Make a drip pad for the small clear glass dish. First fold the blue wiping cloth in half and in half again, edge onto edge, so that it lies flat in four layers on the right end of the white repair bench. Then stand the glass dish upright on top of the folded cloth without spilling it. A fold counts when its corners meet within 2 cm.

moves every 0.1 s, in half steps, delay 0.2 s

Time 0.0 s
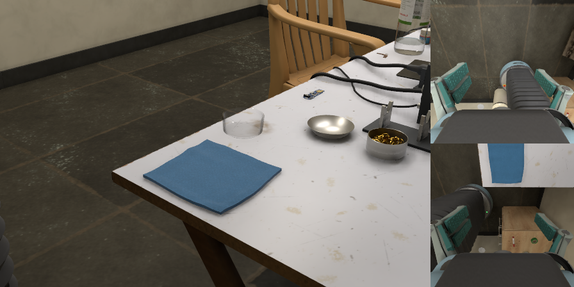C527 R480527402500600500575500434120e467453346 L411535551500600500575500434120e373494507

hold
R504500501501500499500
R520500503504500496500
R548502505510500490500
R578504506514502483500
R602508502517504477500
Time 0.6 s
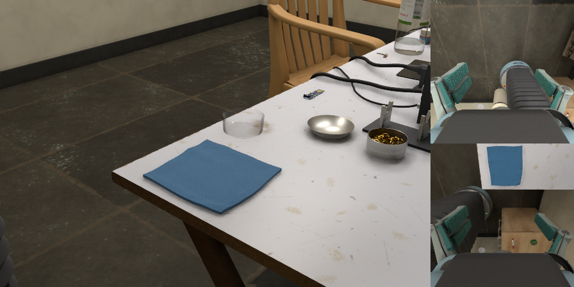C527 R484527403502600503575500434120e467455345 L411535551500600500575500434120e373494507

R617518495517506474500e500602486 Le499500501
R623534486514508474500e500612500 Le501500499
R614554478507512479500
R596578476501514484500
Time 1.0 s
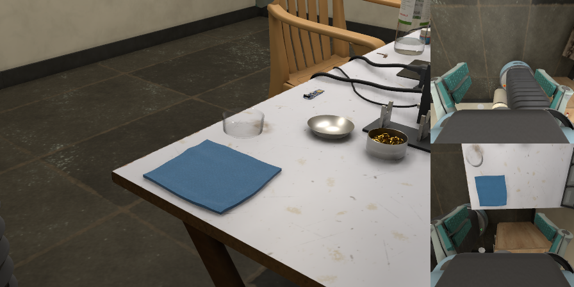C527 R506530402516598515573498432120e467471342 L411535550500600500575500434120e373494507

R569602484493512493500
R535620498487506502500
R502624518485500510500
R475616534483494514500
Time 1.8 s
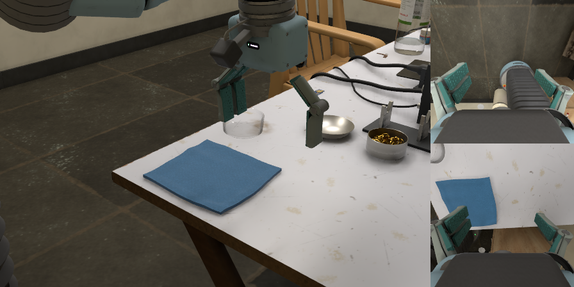C527 R519573406507600504573498432120e463517370 L411535551500600500575500434120e373494507

R482516516497494506500
hold
hold
R500500500
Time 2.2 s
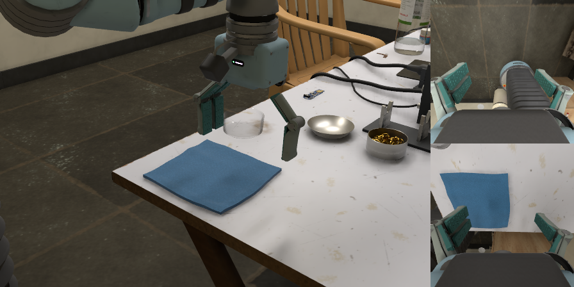C527 R513580411500600500577500436120e461522380 L411535551500600500575500434120e373494507

hold
R500502500500500500486
R501508499
R500514497500500500462
R501518496
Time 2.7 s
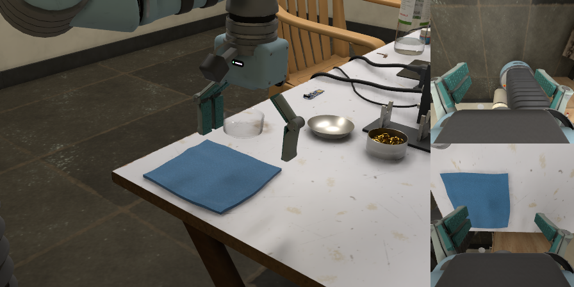C527 R513580411500600500577500436119e461522380 L411535551500600500575500434120e373494507

R501520496499500499460
R503520497
R503524497500500500465
R501526496
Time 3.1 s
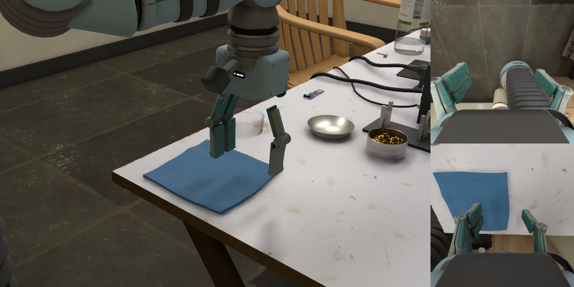C527 R513584410500600500577500436072e461522381 L411535551500600500575500434120e373494507

R501530496500498497489
R501530499
R500524500
hold
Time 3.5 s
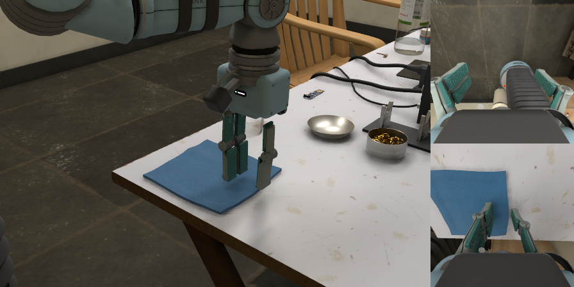C527 R514590410500600500577500437036e461523383 L411535551500600500575500434120e373494507

hold
hold
R500508500500500503493
R500508500501500504486
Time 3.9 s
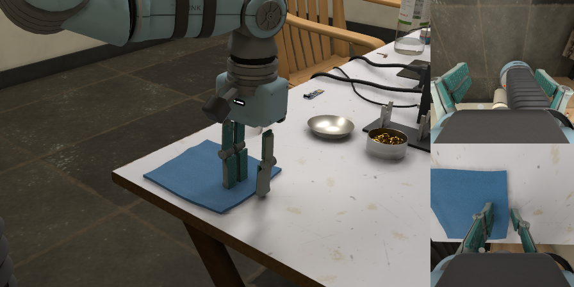C527 R514592410500600500578500437036e461523385 L411535550500600500575500434120e373494507

R501508499503502503500
R503508497501502501490
R503508497501500501500
R501508499503500503492
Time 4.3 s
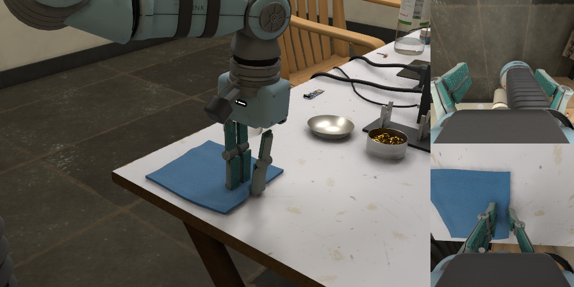C527 R514592410498600502577503437022e462522385 L411535551500600500575500434120e373494507

R501508499501500501493
R501508499500500500500
hold
R501504499497500497500
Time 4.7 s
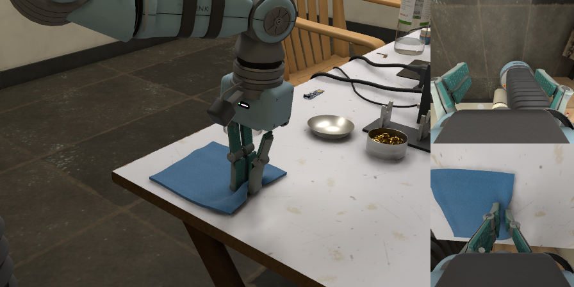C527 R514592410496600504577506437008e462521386 L411535551500600500575500434120e373494507

R499494501491500492500
R492482506487500485500
R485468513483500480500
R479464516480500478500
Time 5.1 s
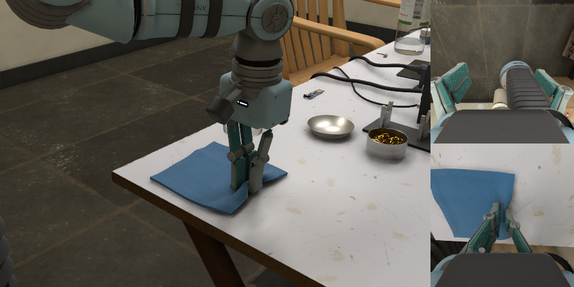C527 R514592410499600501577502437008e461522385 L411535551500600500575500434120e373494507

R473468521477500475500
R471476524476502473500
R469484526476504473500
R468490527474504475500
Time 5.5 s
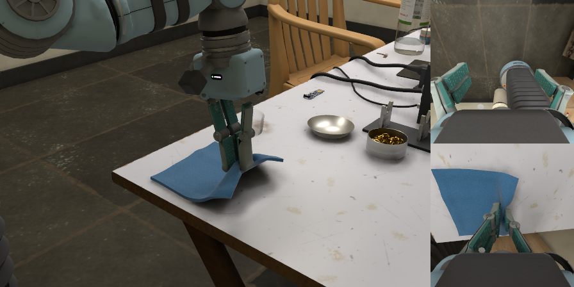C527 R510585413516598487576479438008e453529384 L411535550500600500575500434120e373494507

R466496529474502475500
R466500529477502475500
R471504524481502479500
R479502516486502486500
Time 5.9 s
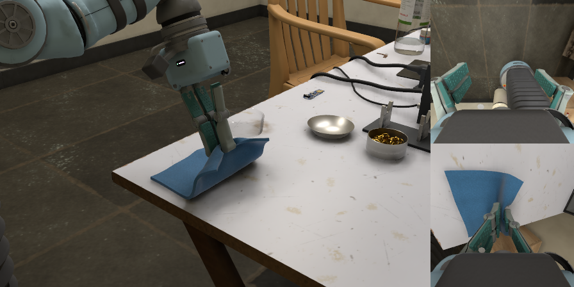C527 R503582419534589470568455443007e441537394 L411535551500600500575500434120e373494507

R489500509491502492500
hold
hold
hold
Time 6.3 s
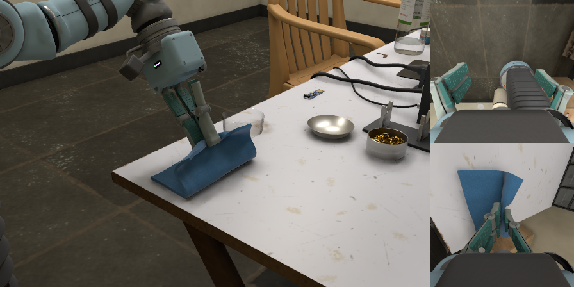C527 R499583423543581460562441448006e433539402 L411535551500600500575500434120e373494507

R499500499
hold
hold
R500502500
R496506504496500496500
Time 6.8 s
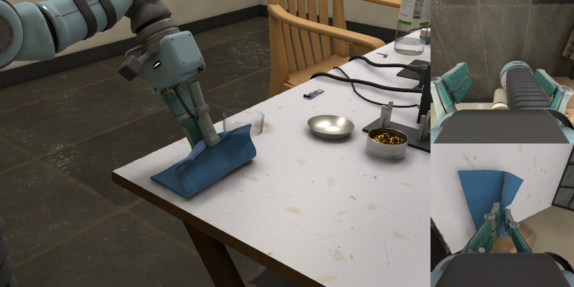C527 R498583423544581460561441448006e433539402 L411535551500600500575500434120e373494507

R490512510493500490500
R485516516491500489500
R485518516490500487500
R486516514491500489500
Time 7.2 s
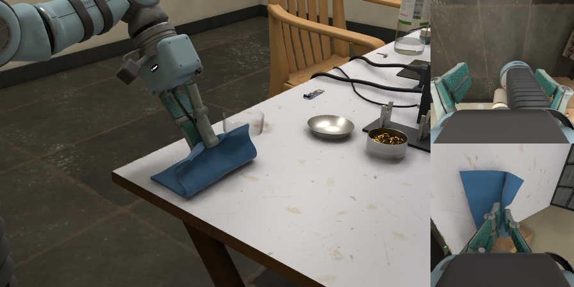C527 R498584424546578458559437449006e430539404 L411535550500600500575500434120e373494507

R489510511494498492520
hold
R501498499499500499500
hold
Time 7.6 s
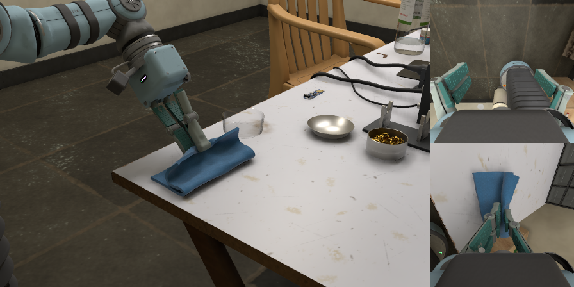C527 R495588427552571453554430454010e426539409 L411535551500600500575500434120e373494507

R497498500
R480494514
R465490527
R462488527506508500500
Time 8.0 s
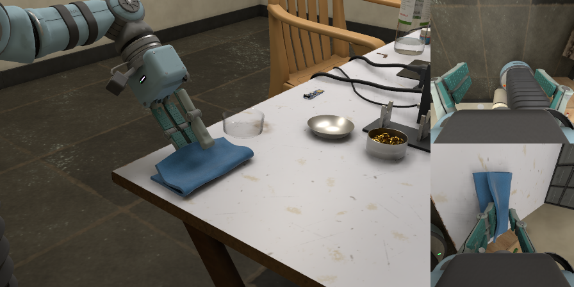C527 R495587427553570452554429454026e426539409 L411535551500600500575500434120e373494507

R469490517510516501500
R482492504516522501500
R491496492518528501503
R498498484520532503500
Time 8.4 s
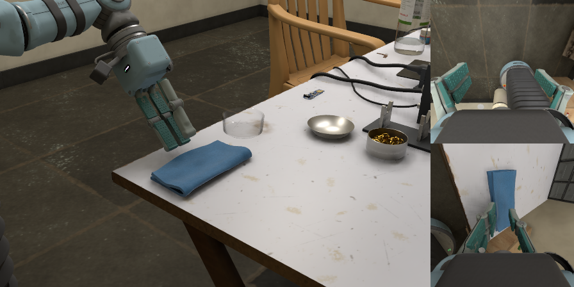C527 R487585432550573453551431449026e421539412 L411535551500600500575500434120e373494507

R500498483520532503504
R503498483521532501500
R503498483521532501500
R501498482520532503500
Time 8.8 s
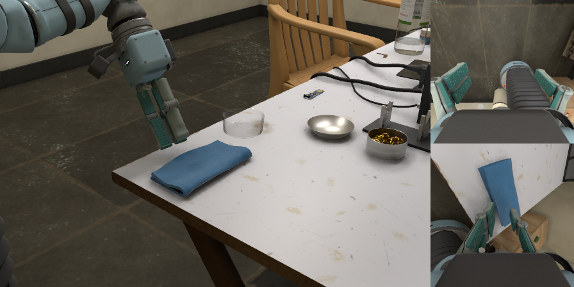C527 R486584430539580454538441429031e425539410 L411535551500600500575500434120e373494507

R500498483520532503500
R500500483521532501500
R503500483520530503503
R503498483520530503500
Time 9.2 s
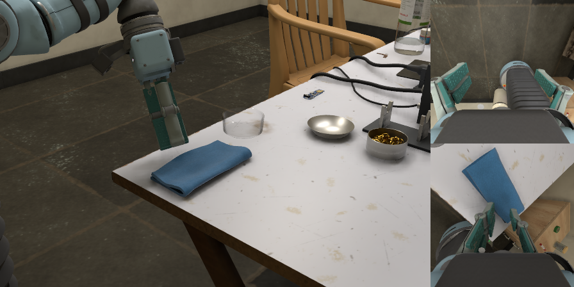C527 R486584426527587460519454413031e430539405 L411535551500600500575500434120e373494507

R501498484520532503503
R501500484520532503500
R503500483521530501500
R503500483521530501500
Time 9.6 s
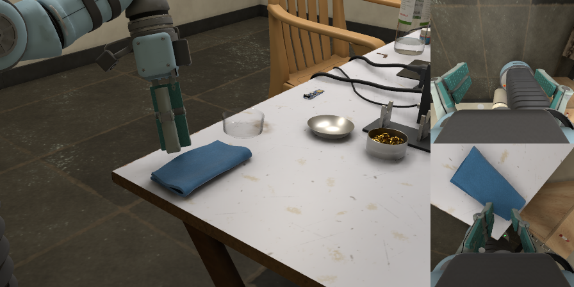C527 R486584423518593469498468405035e436539397 L411535551500600500575500434120e373494507

R501500482523532503500
R501500484523532503500
R501500484520530503504
R503500483520532503500
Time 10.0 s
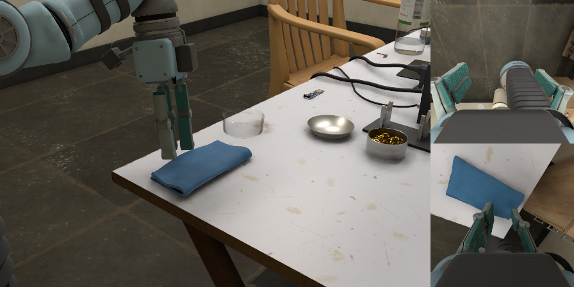C527 R487584419511598481476484404035e440538386 L411535551500600500575500434120e373494507

R504500484523532503500
R501500484523530503500
R501500484521528501500
R503500486517524503500
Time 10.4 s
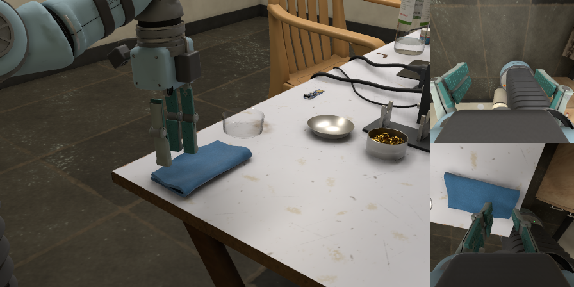C527 R487584416507600494454498411039e444535374 L411535551500600500575500434120e373494507

R503500491511518503500
R501500496507510501500
hold
hold
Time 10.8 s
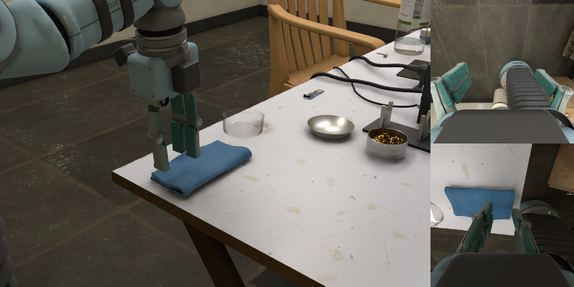C527 R488584413505600505438508422039e446531364 L411535550500600500575500434120e373494507

R500520494
R500542489
R498544490
R499532496500500497495
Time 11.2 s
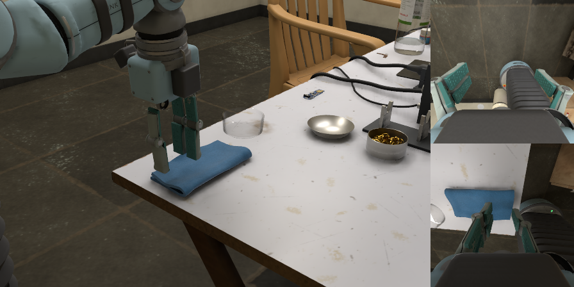C527 R488585413505600507437508422039e446531363 L411535551500600500575500434120e373494507

R500516500501500496500
R499506499503500497490
R499508499
R497508497501500499492
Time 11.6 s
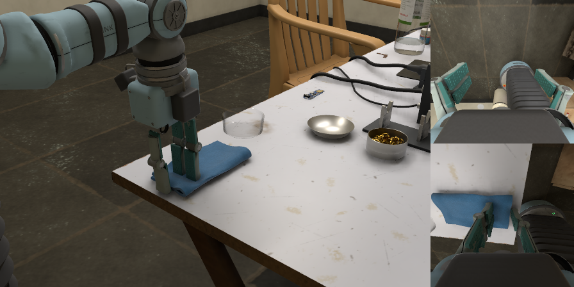C527 R488592412507600507438510422035e443533363 L411535551500600500575500434120e373494507

R499508496503500497500
R499508496504500499493
hold
R499508496501500499492
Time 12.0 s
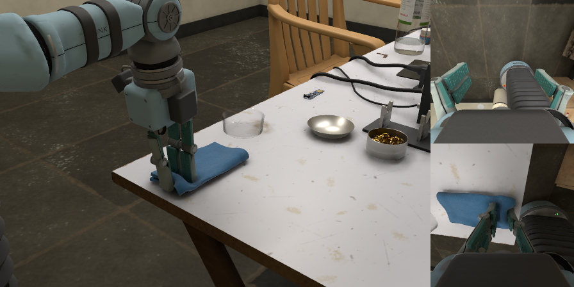C527 R488592412509599510438514423021e442532361 L411535551500600500575500434120e373494507

R499508496501500499492
R497508497500500500495
R497508497499500501495
R499506499496500504495
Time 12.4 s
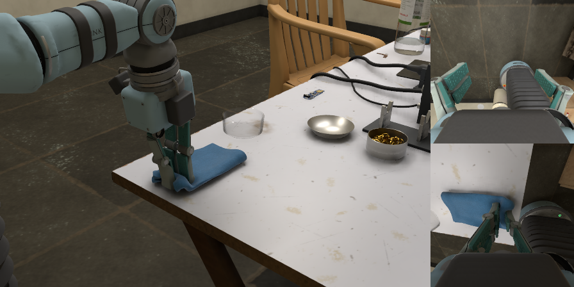C527 R488592412511599513438517423011e442532359 L411535551500600500575500434120e373494507

R503498503489500509495
R507486507485500513500
R511476511482500516500
R516468518478500517500
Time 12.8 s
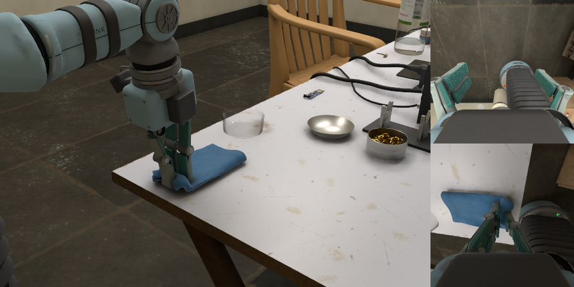C527 R488591412508599510438513423008e443532361 L411535550500600500575500434120e373494507

R519466524476500516500
R520470531479500516500
R524476535480500514500
R527482538483500511500
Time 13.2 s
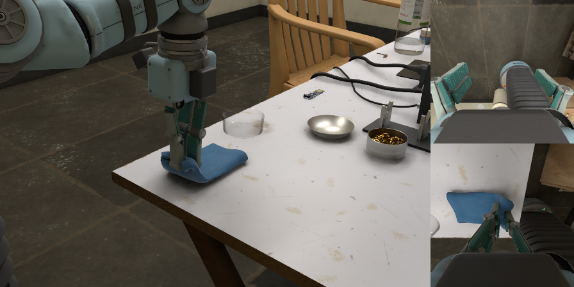C527 R491586415496600495437494422008e449532377 L411535550500600500575500434120e373494507

R527490538487500507500
R526496534490498504500
R516498521
R506496508
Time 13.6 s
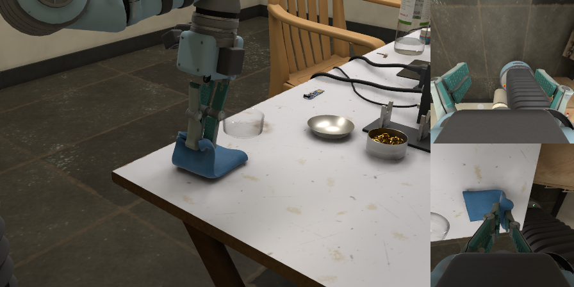C527 R497582423485597483439477424008e456525397 L411535551500600500575500434120e373494507

hold
L499498499
R501502501
R507508510504500496500
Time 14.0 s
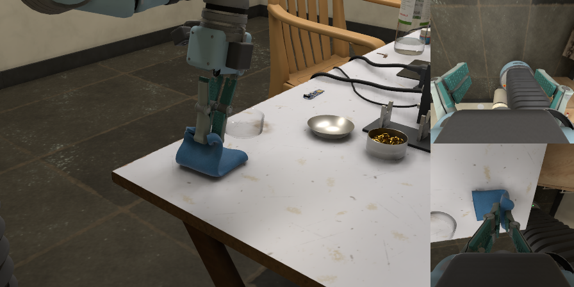C527 R499582425485597481439476424008e458522402 L411535551500600500575500434120e373494507

R511514517511500491500
R513520515514500489500
R510524510517500486500
R504526504515500487500
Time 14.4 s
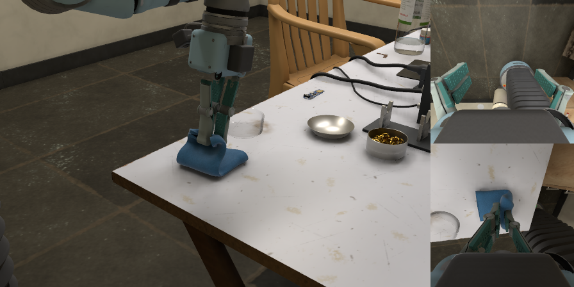C527 R500584427488598484439480423008e458523402 L411535551500600500575500434120e373494507

R501520501513500490510
R503508503510500493507
R506498506508500494515
R504488507507500496500
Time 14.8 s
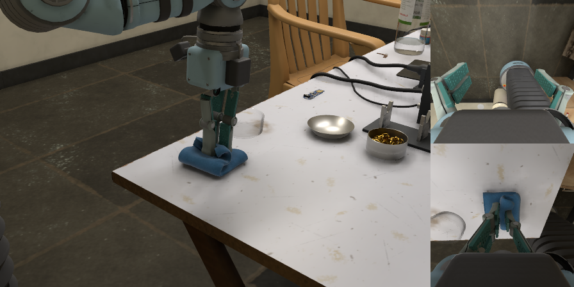C527 R501589429496600494438493422014e455527397 L411535550500600500575500434120e373494507

R504478504506500497511
R507474490
R508476474500500500500
R508498469
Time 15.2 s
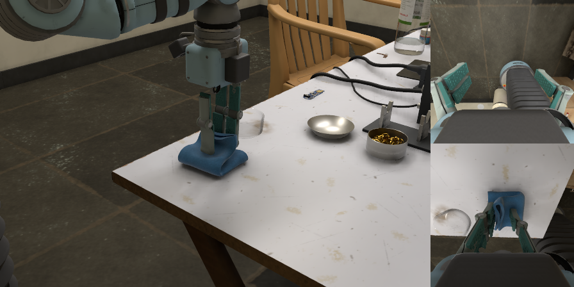C527 R502586430500600500437500422030e454528394 L411535551500600500575500434120e373494507

R507524473
R504534484
R501530496
R500500500504500496500
